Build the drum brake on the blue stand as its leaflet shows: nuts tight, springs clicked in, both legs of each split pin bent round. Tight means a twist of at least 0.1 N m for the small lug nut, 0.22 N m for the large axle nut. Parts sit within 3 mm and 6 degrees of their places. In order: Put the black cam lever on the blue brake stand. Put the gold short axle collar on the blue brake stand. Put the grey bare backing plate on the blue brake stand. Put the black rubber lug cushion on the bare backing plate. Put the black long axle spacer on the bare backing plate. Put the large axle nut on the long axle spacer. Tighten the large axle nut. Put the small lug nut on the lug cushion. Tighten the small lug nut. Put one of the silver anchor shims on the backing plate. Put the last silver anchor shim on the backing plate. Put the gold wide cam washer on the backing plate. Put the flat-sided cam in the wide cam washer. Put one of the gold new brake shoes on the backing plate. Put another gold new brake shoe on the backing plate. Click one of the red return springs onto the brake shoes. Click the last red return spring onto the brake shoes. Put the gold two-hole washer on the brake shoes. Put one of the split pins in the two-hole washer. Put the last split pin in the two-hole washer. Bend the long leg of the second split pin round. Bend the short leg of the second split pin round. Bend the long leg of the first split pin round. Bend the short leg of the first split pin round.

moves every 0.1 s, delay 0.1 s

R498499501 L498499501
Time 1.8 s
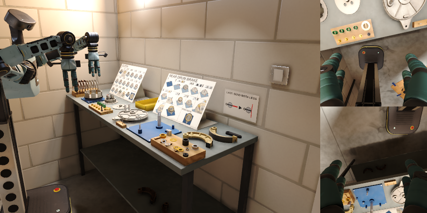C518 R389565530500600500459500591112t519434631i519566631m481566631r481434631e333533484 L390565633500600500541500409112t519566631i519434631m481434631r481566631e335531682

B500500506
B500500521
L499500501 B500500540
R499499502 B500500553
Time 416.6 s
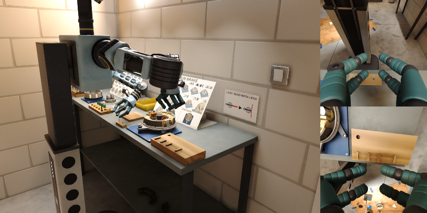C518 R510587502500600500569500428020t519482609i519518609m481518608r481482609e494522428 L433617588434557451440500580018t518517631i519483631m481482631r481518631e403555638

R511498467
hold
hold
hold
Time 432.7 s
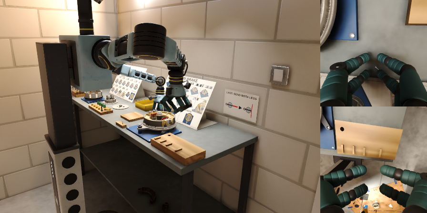C518 R512587494500600500570500429020t519482609i519518609m481518608r481482609e487510425 L495631620498598481439514578012t518514631i519486631m481486631r481514631e423553627

L497500498r500501500
L496500497
L495501497
L494501496
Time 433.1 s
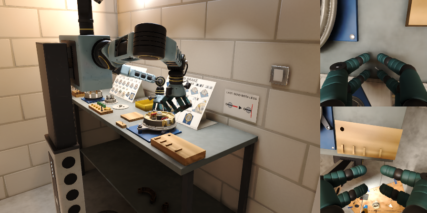C518 R512587494500600500570500429020t519482609i519518609m481518608r481482609e487510425 L495631620498598481439514578012t518514631i519486631m481486631r481515631e423553628

L492500495
L491500494
L489501494r500499500
L489501494
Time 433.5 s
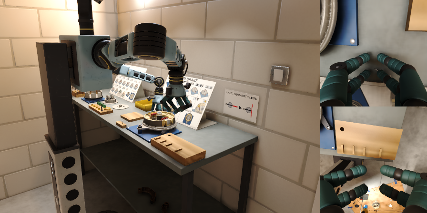C518 R512587494500600500570500429020t519482609i519518609m481518608r481482609e487510425 L493631618498598481439514578012t518514631i519486631m481486631r481514631e420554629

L489502493
L489502493r500501500
L488502492
L488501492
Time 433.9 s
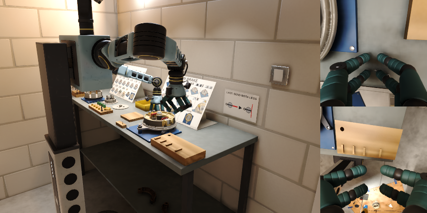C518 R512587494500600500570500429020t519482609i519518609m481518608r481482609e487510425 L489632616498598481439514578012t518514631i519486631m481486631r481512630e417554631

L488501493r500503501
L489501493r500504502
L489501493
L488501493r500505502
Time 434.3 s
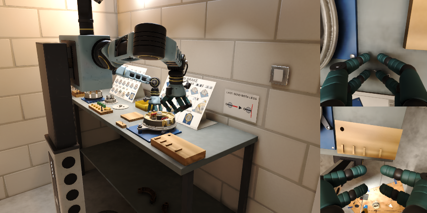C518 R512587494500600500570500429020t519482609i519518609m481518608r481482609e487510425 L486632614498598481439514578012t518514631i519486631m481486631r481512630e414554633

L489501493
Lr500505502
Lr500505502
Lr500506502
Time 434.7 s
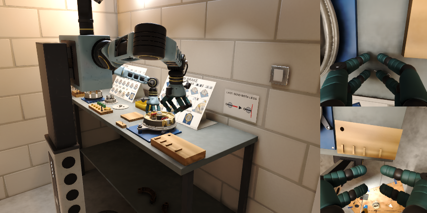C518 R512587494500600500570500429020t519482609i519518609m481518608r481482609e487510425 L484632612498598481439514578012t518514631i519486631m481486631r481513630e413554634

hold
hold
L498496500500500500500r500506502
L498491501500502500500
L498485503501510499500r500506502
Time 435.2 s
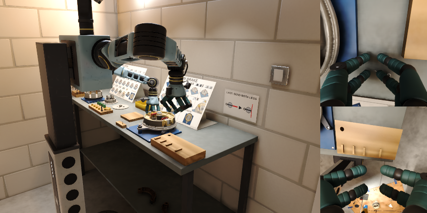C518 R512587494500600500570500429020t519482609i519518609m481518608r481482609e487510425 L484631612498598481439514578012t518514631i519486631m481486631r481516632e412554634

L498482506501519498500r500500501
L498483508502530497500r500497499
L498486510502537496500r500496499
L498489511503542496500
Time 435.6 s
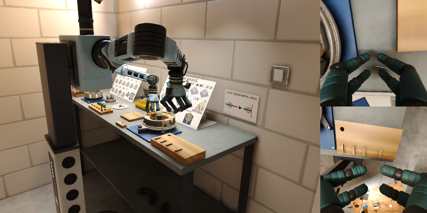C518 R512587494500600500570500429020t519482609i519518609m481518608r481482609e487510425 L483626614496598483457514589012t518514631i519486631m481486631r481517632e412551635

L498491511503543495500r500498499
L497492511503544495500
L497492512503544495500
L497493512503544496500
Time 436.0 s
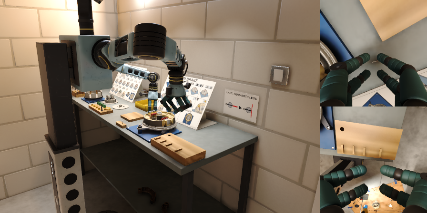C518 R512587494500600500570500429020t519482609i519518609m481518608r481482609e487510425 L483623618495599489510512599012t518514631i519486631m481486631r481514631e413549636

L497493512503544496500
L497494512503544495500
L497494511503544495500
L497495511503544495500
